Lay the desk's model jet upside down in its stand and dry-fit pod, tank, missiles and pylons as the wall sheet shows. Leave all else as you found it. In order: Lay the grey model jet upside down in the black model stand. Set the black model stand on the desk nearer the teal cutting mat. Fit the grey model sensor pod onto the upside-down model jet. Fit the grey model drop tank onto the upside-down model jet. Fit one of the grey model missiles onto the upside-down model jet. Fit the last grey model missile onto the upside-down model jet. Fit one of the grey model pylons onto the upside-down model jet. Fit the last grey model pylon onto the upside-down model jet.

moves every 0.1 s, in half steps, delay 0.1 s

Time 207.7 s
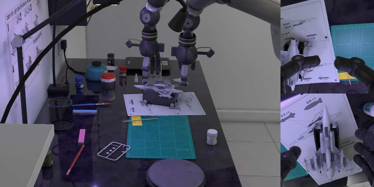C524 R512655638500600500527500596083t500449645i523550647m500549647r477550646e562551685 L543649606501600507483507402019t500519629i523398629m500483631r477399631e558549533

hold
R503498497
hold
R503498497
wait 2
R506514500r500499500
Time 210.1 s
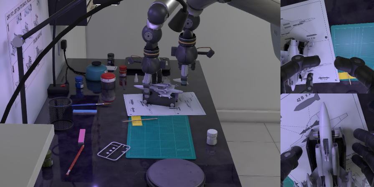C524 R514672638500600500528500596075t500453645i523545647m500545647r477545646e558563686 L543649606501600507483507402019t500519629i523398629m500483631r477399631e558548534

Ri500495500m500495500r500495500
Rt500502500i500495500m500495500r500495500
Rt500503500i500495500m500495500r500495500
Rt500504500i500495500m500495500r500495500
Rt500505500i500495500m500495500r500495500
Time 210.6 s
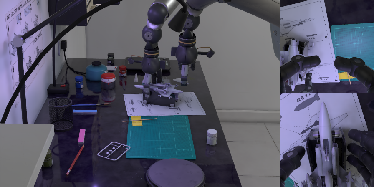C524 R514672638500600500528500596064t500456645i523538647m500538647r477539646e558563686 L543649606501600507483507402019t500519629i523398629m500483631r477399631e558548534

Rt500505500i500495500m500495500r500495500
Rt500505500i500495500m500495500r500495500
Rt500505500i500495500m500495500r500495500
Rt500505500i500495500m500495500r500495500
Rt500505500i500495500m500495500r500499500
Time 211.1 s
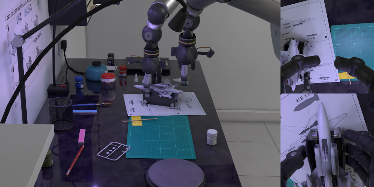C524 R514672638500600500528500596051t500463645i523531647m500531647r477532647e558563686 L543649606501600507483507402019t500519629i523398629m500483631r477399631e558548534

Rt500500499i500495500m500500499
Rt500504499i500499499m500498499r500498499
Rt500509498i500497499m500496499r500495499
Rt500514498i500495499m500494499r500494499
Rr500494499
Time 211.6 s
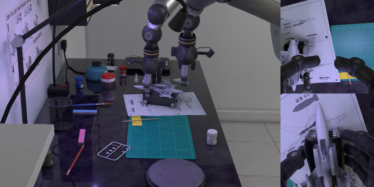C524 R514672638500600500528500596049t500463645i523530646m500530646r477531646e558563686 L543649606501600507483507402019t500519629i523398629m500483631r477399631e558548534

Rt500513498i500494499m500493499r500493499
Ri500493499
R498496499
R494492500
R487492500
R481494500
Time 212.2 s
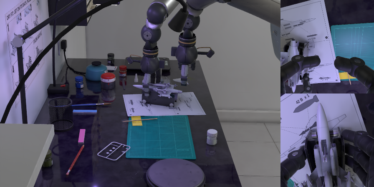C524 R512671638499600500528500596049t500464645i523530647m500530646r477531647e558563685 L543649606501600507483507402019t500519629i523398629m500483631r477399631e558548534

R479496499
R477494500
R476496502
R475496504
R475496504
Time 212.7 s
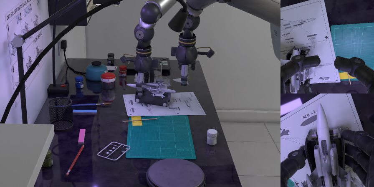C524 R505671638499600500528500596049t500464645i523530647m500530646r477531647e557564681 L543649606501600507483507402019t500519629i523398629m500483631r477399631e558548534

R476496502
R475496500
R475496500e491516478
R477498500e490522480
R478498501e490524480
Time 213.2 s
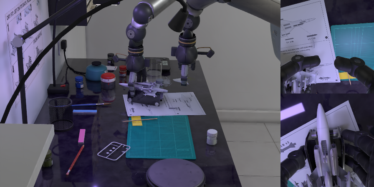C524 R497670639500600500528500596049t500464645i523530647m500530646r477531647e555567676 L543649606501600507483507402019t500519629i523398629m500483631r477399631e558548534

R478498501
R478498501
R487500500
R497506501t500509498i500495499m500495499r500495499
R502504501t500503500i500498500m500498500r500498500
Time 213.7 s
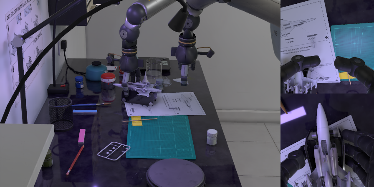C524 R492671639500600500528500596049t500464645i523530647m500530646r477531647e554569673 L543649606501600507483507402019t500519629i523398629m500483631r477399631e558548534

R503502499t500499500i500501500m500501500r500501500
R503500499
Ri500501500m500501500r500501500
Rt500499500i500501500m500501500r500502500
Rt500497500i500503500m500503500r500503500
Rt500493500i500509500m500508500r500508500
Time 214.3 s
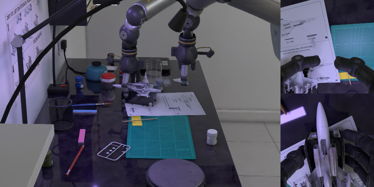C524 R492672639500600500528500596053t500461645i523532647m500532647r477533647e554570673 L543649606501600507483507402019t500519629i523398629m500483631r477399631e558548534

Rt500490500i500512500m500511500r500510500
Rt500489500i500513500m500513500r500512500
Ri500510500m500510500r500509500
Rt500496500
Rt500499500
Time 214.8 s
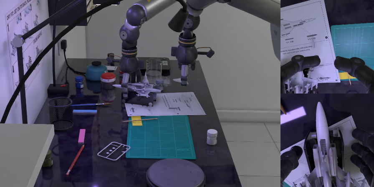C524 R492672639500600500528500596080t500450645i523547647m500547647r477547647e554570673 L543649606501600507483507402019t500519629i523398629m500483631r477399631e558548534

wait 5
R503496499
R501484498
R501470498
R501456496
R501446496
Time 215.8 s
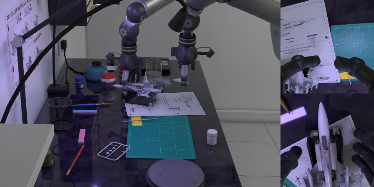C524 R492666639499600500528500596080t500450645i523548647m500548647r477547647e554567673 L543649606501600507483507402019t500519629i523398629m500483631r477399631e558548534

R501436498
R502436501
R504460499
hold
hold
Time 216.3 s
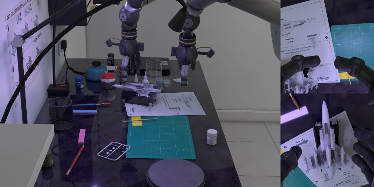C524 R492655639499600500528500596080t500450645i523548647m500548647r477547647e556560673 L544649606501600507483507402019t500519629i523398629m500483631r477399631e558548534

hold
Rr500501500
Rt500496501i500509500m500504501r500509500
Rt500491502i500522498m500512501r500524498
Rt500482502i500543489m500520501r500538492
Rt500479499i500540486m500521499r500540487
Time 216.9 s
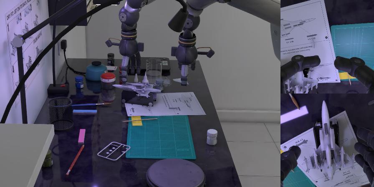C524 R492655639500600500528500596094t500445646i523563647m500556648r477563646e556560673 L543649606501600507483507402019t500519629i523398629m500483631r477399631e558548534

Rt500484499r500528487
Ri500512492r500515490
Rt500495499i500506496r500507494
Ri500504497
R504494495499504502500t500500499i500505497m500499500 L501498492
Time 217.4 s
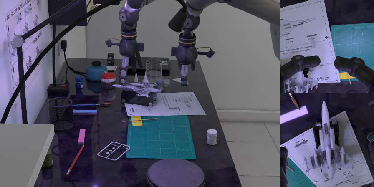C524 R492655639500600500528500596126t500425646i523599632m500573647r477598634e556560673 L543649606501600507483507402019t500519629i523398629m500483631r477399631e558548534

R515470476499528508500t500505499m500495500 L501496462
R530446456497554516500t500508500m500492500 L499496430
R548450447495566515500t500509500m500490500 L497494412
R563474452495568509500t500510500m500490500r500502498e511486523 L496494409e521494422
R577508468494566498500t500509499m500489499e507492515 L497492410e526492424
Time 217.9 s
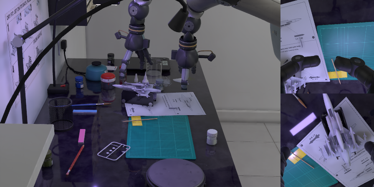C524 R499646630490599499563507578112t500434646i523603629m500563647r477600631e559556680 L543648591500600507483507402019t500519629i523398629m500483631r477399631e561547517

R590532478494564492500t500507499m500489499e502508518 L501492407e530496421
R595542482496564488500t500506500m500489500e500512513 L501492407e533500423
R596542480498564489500t500506500m500490500e497516508 L500494409e536502428
R596538479500564487500t500507500m500489496e494522504 L500492409e539504431
R589536480500562487500t500508500m500489491e495512496 L498492408e541504436
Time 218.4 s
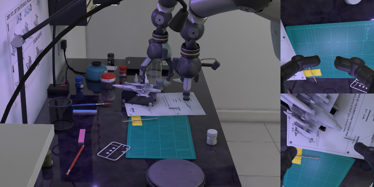C524 R524655623497600501596503527085t500444645i523603629m500547646r477600632e559558684 L542646566501600508483508402019t500519629i523398629m500483631r477399631e572547495

R565540484501546492500t500509500m500489487e494512494 L497492412
R542544489499528496500t500509497m500491488e491522490 L496492420
R520552496499512496500t500509494m500496493 L496494452
R508556501t500509491m500498497 L499496485
R503558503t500509488m500499499
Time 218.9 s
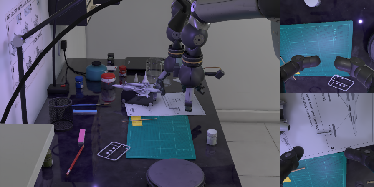C524 R537668620503600501600497497057t500457642i523603629m500532631r477600632e557565682 L541645547501600508483508402019t500519629i523398629m500483631r477399631e580548484

R501554503499500502500t500509489
R504532501t500503495
Rt500501497
R502498501t500501498
Rt500500502m500498499
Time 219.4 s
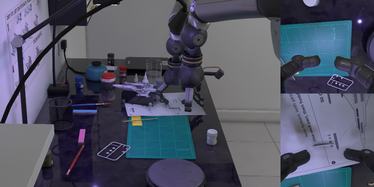C524 R537677620503600501600497497047t500466630i523603629m500531631r477600632e556570681 L541645547501600507483507402019t500519629i523398629m500483631r477399631e580548484

Rt500502502i500497503m500494498r500501499
Rt500501499i500499500m500500501r500503497
R499498502t500502499i500499501m500498500r500502498
Rt500501499i500501499m500503501r500504496
Ri500504497
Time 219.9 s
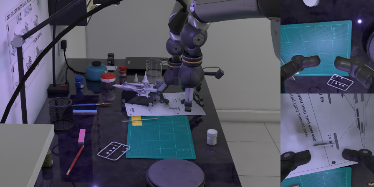C524 R537677620503600501600497497043t500468630i523600632m500528630r477599632e556570681 L541645547501600507483507402019t500519629i523398629m500483631r477399631e580548484

Ri500503497r500503498
Ri500501499
Rr500503497
R501504503500498500500
R498510506498496499500
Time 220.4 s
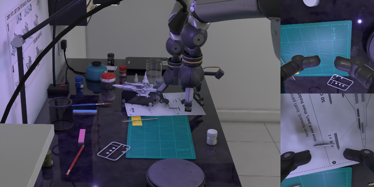C524 R537677620503600501600497497045t500468630i523603629m500530631r477601630e556570681 L541645547501600507483507402019t500519629i523398629m500483631r477399631e580548484

R498514506498494499500
R501514503
R502510501
R502508501
R504506501
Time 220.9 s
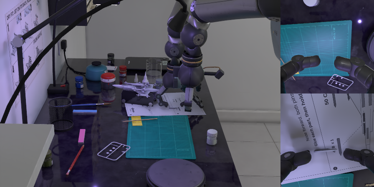C524 R536681621503600500600497500045t500468630i523602629m500530631r477602629e555572682 L541645547501600507483507402019t500519629i523398629m500483631r477399631e580548484

hold
hold
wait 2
R502500501
hold
R502500501
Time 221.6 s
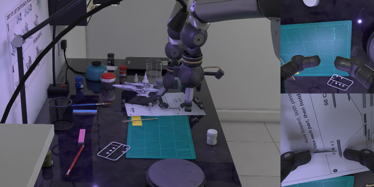C524 R537682621503600500600497500045t500468630i523602629m500530631r477602629e555573682 L541645547501600507483507402019t500519629i523398629m500483631r477399631e580548484

R502500501
hold
R502500501
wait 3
R499500502
hold
R500502500
R500502500
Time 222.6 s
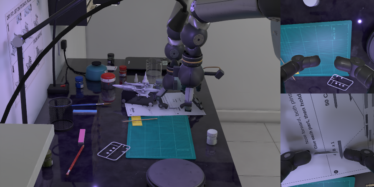C524 R536682621503600500600497500045t500468630i523602629m500530631r477602629e555573681 L541645547501600507483507402019t500519629i523398629m500483631r477399631e580548484

hold
hold
R502500501t500505499m500497500
Rt500507499m500495500
Rm500495500
Rt500504500m500495500
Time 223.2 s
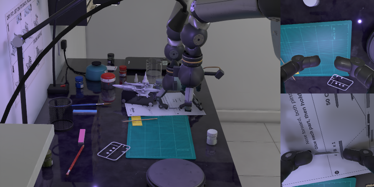C524 R536683621503600500600497500037t500472629i523602629m500527631r477602629e555573681 L541645547501600507483507402019t500519629i523398629m500483631r477399631e580548484

Rt500503500m500495500
Rm500495500
Rt500499499m500498499r500499501
Rt500500499i500497503m500497499r500496504
Rt500501499i500495504m500497499r500494505
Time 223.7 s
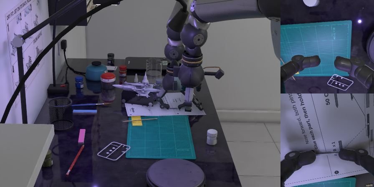C524 R536683621503600500600497500032t500474629i523602629m500523630r477602629e555573681 L541645547501600507483507402019t500519629i523398629m500483631r477399631e580548484

hold
Rm500497500
Ri500496503r500496503
Ri500496503
R502498501t500502500i500496503m500497499
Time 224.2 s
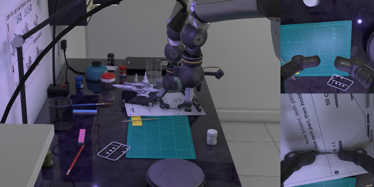C524 R536683621503600500600497500030t500474628i523596635m500522630r477595635e555573681 L541645547501600507483507402019t500519629i523398629m500483631r477399631e580548484

R502496501
R500496500
R502494501
R502492501
R502490501
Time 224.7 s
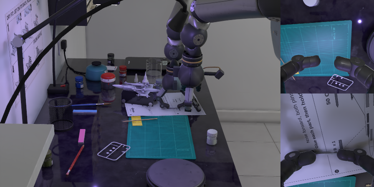C524 R536682621503600500600497500029t500475629i523593637m500521630r477593636e555573681 L541645547501600507483507402019t500519629i523398629m500483631r477399631e580548484

R502490501
R502488501
R502488501
hold
hold
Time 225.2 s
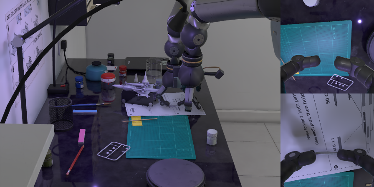C524 R536679621503600500600497500029t500475629i523593637m500521630r477593636e555571682 L541645547501600507483507402019t500519629i523398629m500483631r477399631e580548484

hold
R503474503
R503446503
R502434501
R502436501
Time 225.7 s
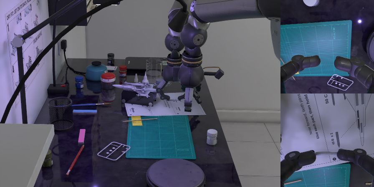C524 R536670621503600500600497500029t500475629i523593637m500521630r477593637e557566684 L541645547501600507483507402019t500519629i523398629m500483631r477399631e580548484

R500438500
R497440501500502500500
R496452505500512500500
R495466507500526500500e508480503
R492482510502540501500e505486504
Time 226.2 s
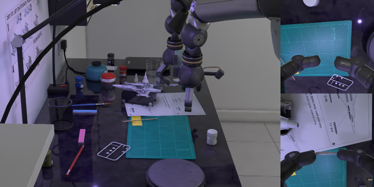C524 R535657622503600500599497490029t500475629i523593637m500521630r477593637e560558686 L541645547501600507483507402019t500519629i523398629m500483631r477399631e580548484

R489492513502550501500e504486499
R488496515500554500500e505490504
R487496514500556500500
R487498514500556500500
R487500514499556502500
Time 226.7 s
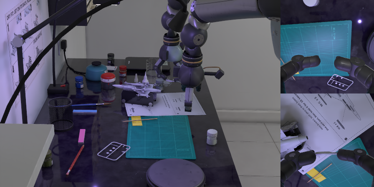C524 R531655625502600499582498442029t500475629i523593637m500521630r477593637e561557688 L541645547501600507483507402019t500519629i523398629m500483631r477399631e580548484

R488500515499556502500
R489498513500556500500e500508506
R487498514500556500500e503490499
R487498514500556500500e504488499
R486498516500556500500e502500505
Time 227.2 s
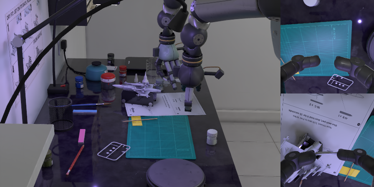C524 R527656629501600498541498409029t500475629i523593637m500521630r477593637e562557690 L541645547501600507483507402019t500519629i523398629m500483631r477399631e580548484

R486498516499556502500
R486500516499556502500
R487500514500556500500
R489498513498556499500e500510506
R488496511497556501500e504490501
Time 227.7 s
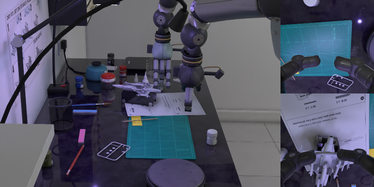C524 R523656633500600497488497401029t500475629i523593637m500521630r477593637e562560693 L541645547501600507483507402019t500519629i523398629m500483631r477399631e580548484

R487494512498556499500e503488499
R487496514498556499500e501500503
R487498514498556499500 L502500501
R487498514498556499500
R488498515498554499500
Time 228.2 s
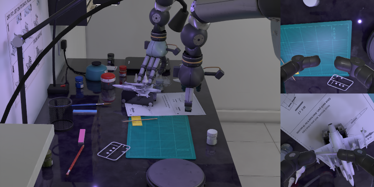C524 R518655636499600496438496421029t500475629i523593637m500521630r477593637e563560695 L541645547501600507483507402019t500519629i523398629m500483631r477399631e580548484

R488500515498554499500
R488498515498556499500e503490499
R488496515498556499500e503486497
R487494514498556499500e501500503
R487498514498556499500
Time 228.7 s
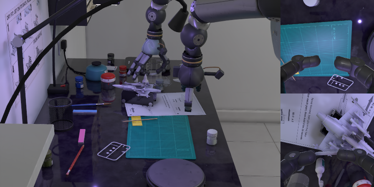C524 R515655640497600495407496464029t500475629i523593637m500521630r477593637e564560696 L541645547501600507483507402019t500519629i523398629m500483631r477399631e580548484

R487498514498556499500
R489498513496556499500
R489498513496556499500
R489500513498554499500
R490508511498542499500e497512501
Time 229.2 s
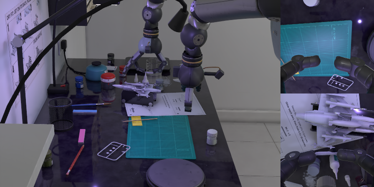C524 R511655644496600494401497517029t500475629i523593637m500521630r477593637e564564698 L541645547501600507483507402019t500519629i523398629m500483631r477399631e580548484

R493520508498526499500e496512499
R499530504500514500500
R501534498
R501522498499500502500
R502506501
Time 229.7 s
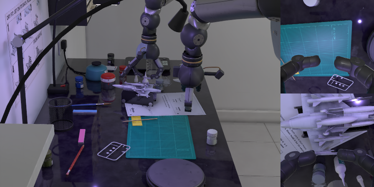C524 R509662645495600494404497529029t500475629i523593637m500521630r477593637e563568698 L541645547501600507483507402019t500519629i523398629m500483631r477399631e580548484

hold
hold
R504504501501500498500
R504510501499500497500
R506514502499498497500
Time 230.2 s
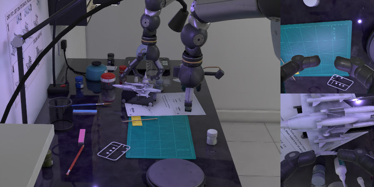C524 R509663645496600494404498529029t500475629i523593637m500521630r477593637e563569698 L541645547501600507483507402019t500519629i523398629m500483631r477399631e580548484

R505514504499498497500
R504512501
R503508499
R503504499
hold
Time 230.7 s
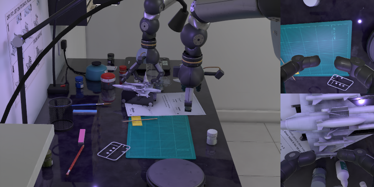C524 R510666645497600493404499528029t500475629i523593637m500521630r477593637e562571698 L541645547501600507483507402019t500519629i523398629m500483631r477399631e580548484

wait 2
R501500498
R499502497
R500504500
R502504501
R502504501
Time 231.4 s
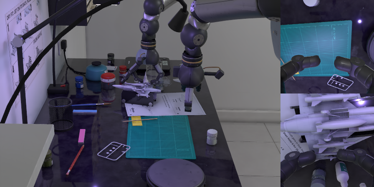C524 R510667645497600493404499528029t500475629i523593637m500521630r477593637e562571698 L541645547501600507483507402019t500519629i523398629m500483631r477399631e580548484

R502504501
hold
R502502501
R502502501
hold
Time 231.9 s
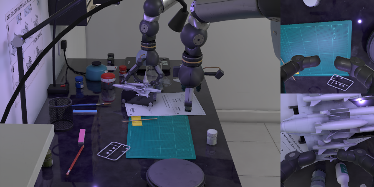C524 R510668645497600493404499528029t500475629i523593637m500521630r477593637e562572698 L541645547501600507483507402019t500519629i523398629m500483631r477399631e580548484

hold
R500496500505500498500
R500494500510500497500
R503496499507500498500t500501500i500502499m500499500r500502499
Rt500497500i500506495m500504500r500506495
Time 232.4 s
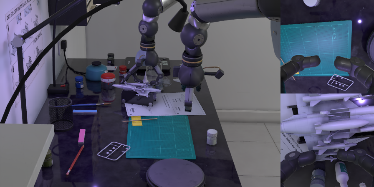C524 R509668645499600497404500528029t500475629i523593637m500521630r477594636e560571695 L541645547501600507483507402019t500519629i523398629m500483631r477399631e580548484

Rt500495500i500508493m500507500r500508493
Ri500507494m500507500r500504496
Rr500507493
hold
hold
